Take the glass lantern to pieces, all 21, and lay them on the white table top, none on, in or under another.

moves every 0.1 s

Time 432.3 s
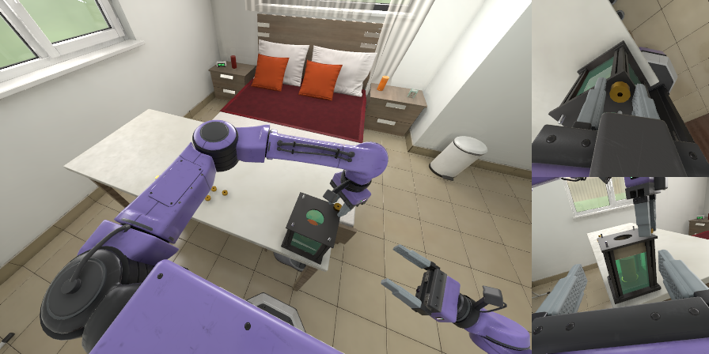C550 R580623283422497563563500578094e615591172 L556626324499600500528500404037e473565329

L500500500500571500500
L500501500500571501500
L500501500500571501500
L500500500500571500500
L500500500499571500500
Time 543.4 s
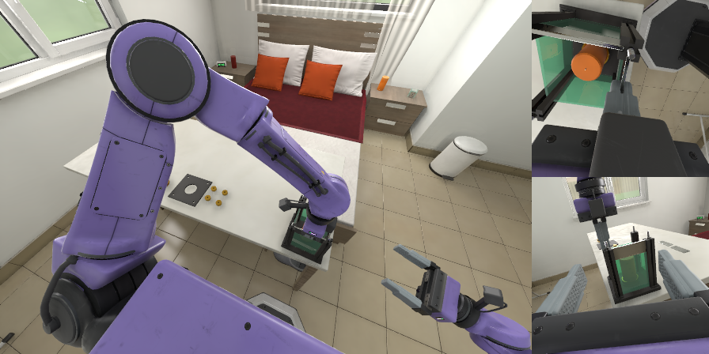C550 R580623283422497563563500578094e615591172 L532633305500600500458500409003e470522308

L500497501
L500495501
L500493500
L500492500
L500492500
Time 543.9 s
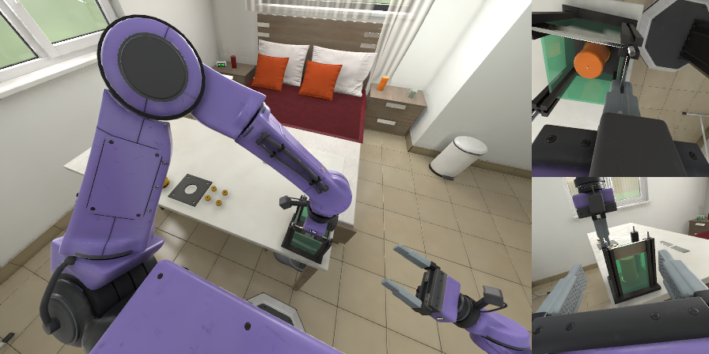C550 R580623283422496563563500578094e615591172 L533630306500600500458500409003e469521308

L500493500
L500493500
L500494500
L500493501
L500493501
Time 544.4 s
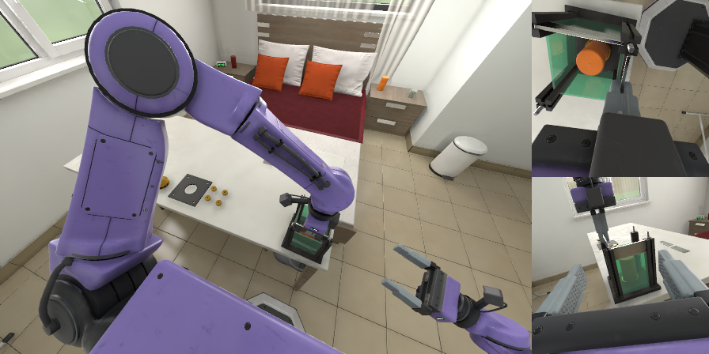C550 R580623283422496563563500578094e615591172 L533627306500600500459500409003e467520307

L500493500
L500493500
L500494500
L500493500
L499493500
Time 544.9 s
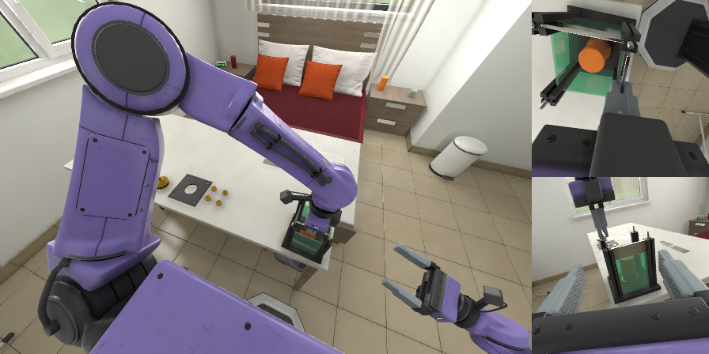C550 R580623283422496563563500578094e615591172 L533624306500600500458500409003e466519306

L499494499
L499496499
L500498500
hold
hold
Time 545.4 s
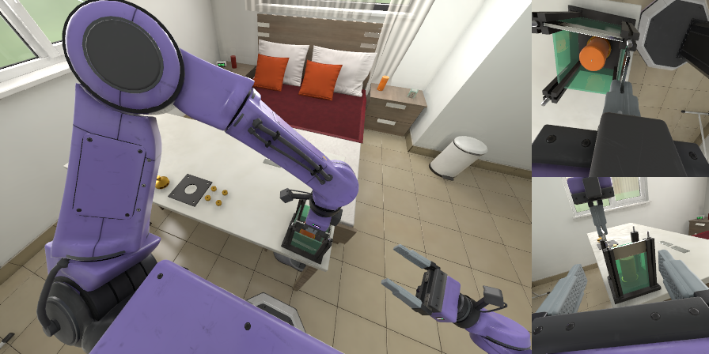C550 R580623283422497563563500578094e615591172 L533623306500600500459500409003e465518306

hold
L499493500
L499487501
L494482512502499499500
L489483526504499498500
L482488540507499497500e473496504
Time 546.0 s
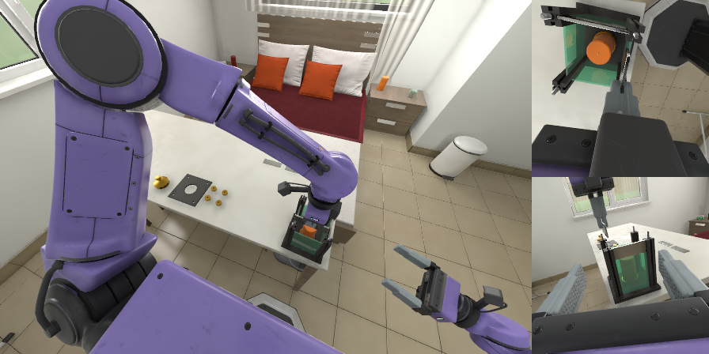C550 R580623283422496563563500578094e615591173 L531617310501600502459503409003e460516306

L478495548508500497500
L477500553509499496500
L478502554510499496500
L478502553510499496500
L477501552510499496500
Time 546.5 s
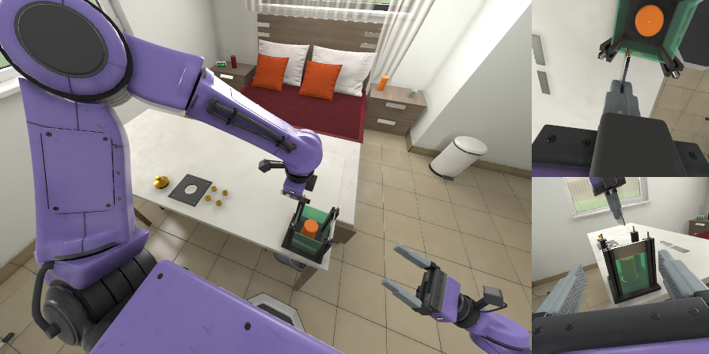C550 R580623283422497563563500578094e615591172 L521617332507599516461517410003e449516308

L476500552510500496500
L475500553510500496500e477506506
L474501554510499496500e477508507
L473502553510499497500e479509508
L474503552510499497500
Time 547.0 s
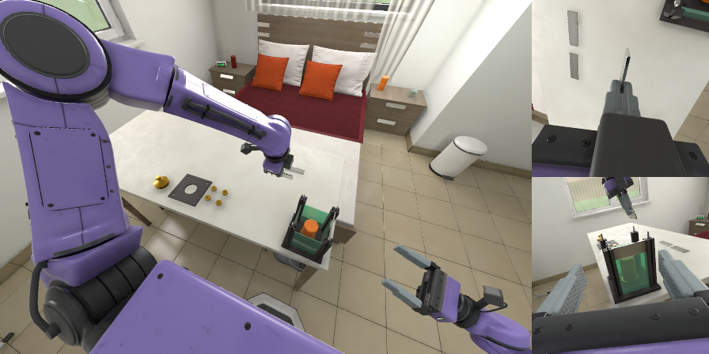C550 R580623283422497563563500578094e615591172 L510617356512595530463532413003e439519311

L475504551509499496500
L475509551509499496500
L475514551509499496500
L477520549509499497500
L480524548509499497500e499519515
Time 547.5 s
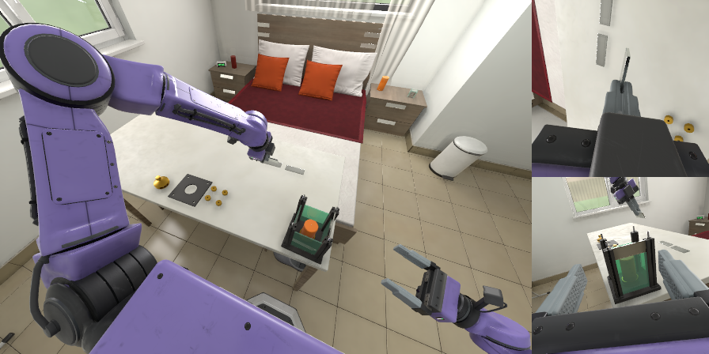C550 R580623283422497563563500578094e615591172 L498622379517589542466545417003e433525316

L481524547509500497500
L481523546509500496500
L480524545508500496500
L481526545508499496500
L481528546508499496500e503529518
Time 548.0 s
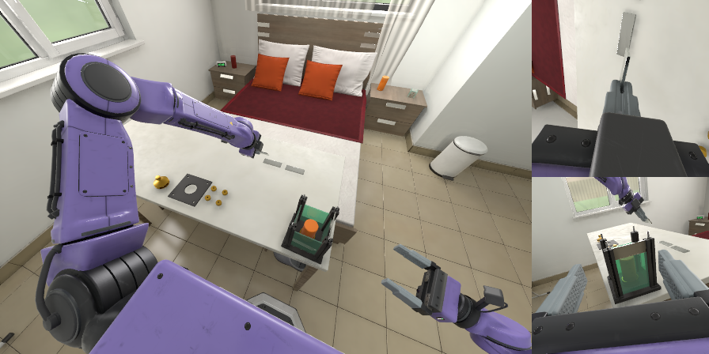C550 R580623283422497563563500578094e615591172 L490632397521583552469556423003e433535323

L482528546509499496500e501533518
L481529546509499496500e499538518
L481529545508500497500e498542516
L483532542508500497500e495547514
L486535536507500497500e494551512
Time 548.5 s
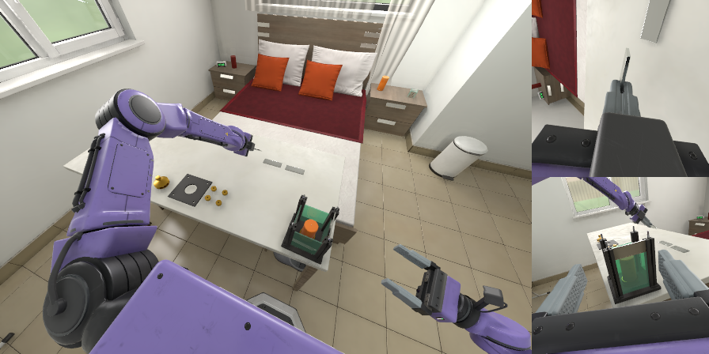C550 R580623283423497563563500578094e615591172 L482645418524575561473566430003e434552331

L490541525
L494543515503499499500
L498537507
L499525504
L500513502501500499500
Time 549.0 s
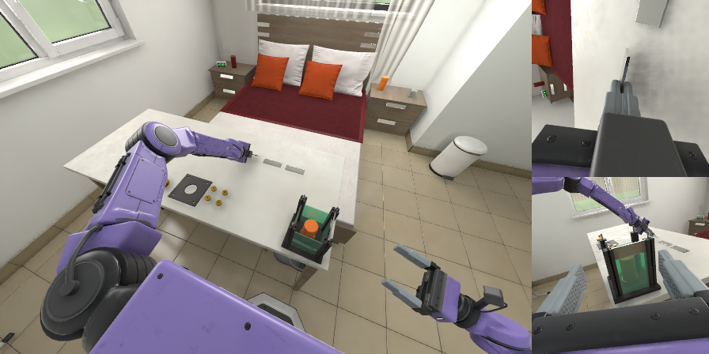C550 R580623283422497563563500578094e615591172 L478663426525571566474570434003e434570333

hold
hold
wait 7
L500499500
hold
L500500499
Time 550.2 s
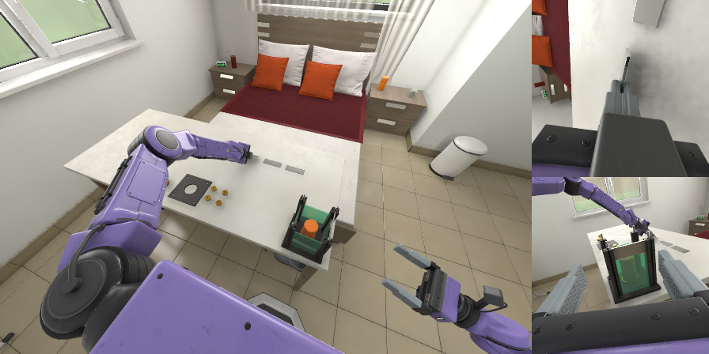C550 R580623283422497563563500578094e615591172 L478665427526571566475571434003e433572334

L500501499
L500502499
L500503500
L500503500
L500503500
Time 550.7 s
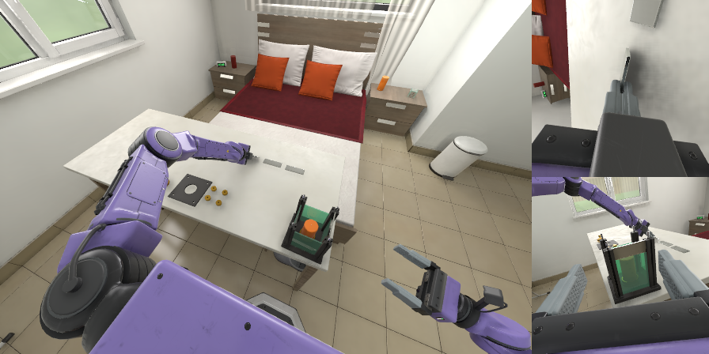C550 R580623283422497563563500578094e615591172 L478666426526571566475571434003e433573334

L500503500
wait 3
L499501500
hold
L500500500
hold
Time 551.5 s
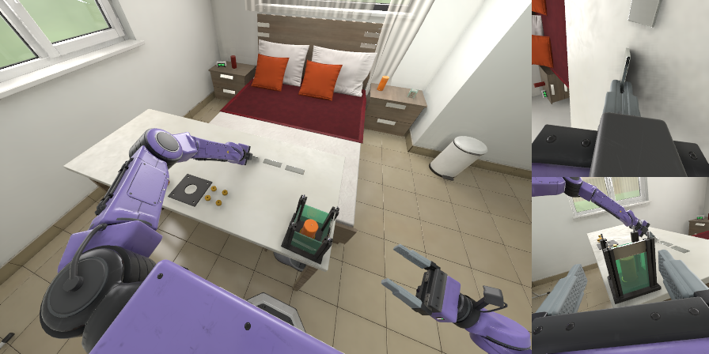C550 R580623283422496563563500578094e615591172 L478667427526570566475571434003e433574334

hold
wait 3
L500500500500500500514
L499500499499500500511
hold
hold
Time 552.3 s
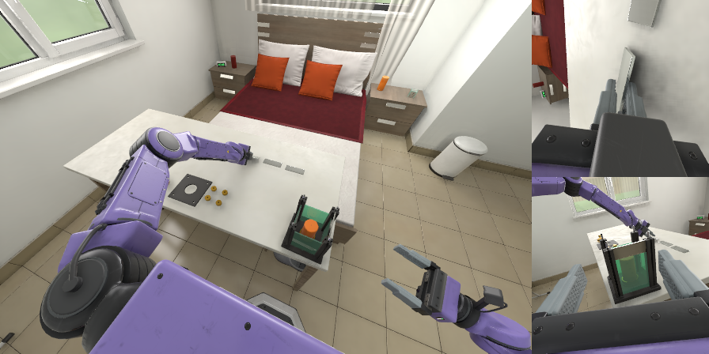C550 R580623283422497563563500578094e615591172 L478667426526571566475570434014e434573334

L500500500
hold
hold
hold
hold
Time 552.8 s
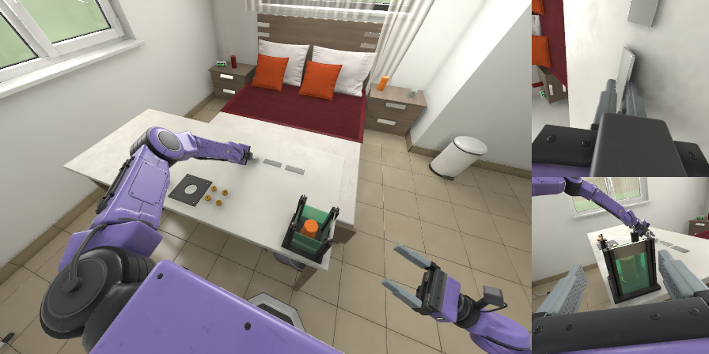C550 R580623283422497563563500578094e615591172 L478667426525571566475570434014e434573334

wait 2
L499499499
L498499496
L498499494
L498499493
L497499493
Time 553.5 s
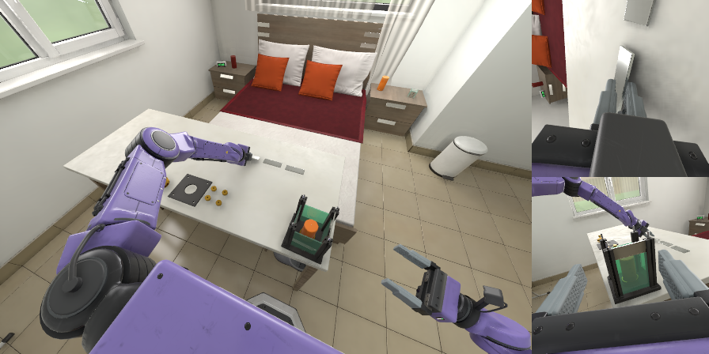C550 R580623283422497563563500578094e615591172 L478666425525571566475570434014e431573333

L497499492
L497499492
L498499491
L497499491
L498499492
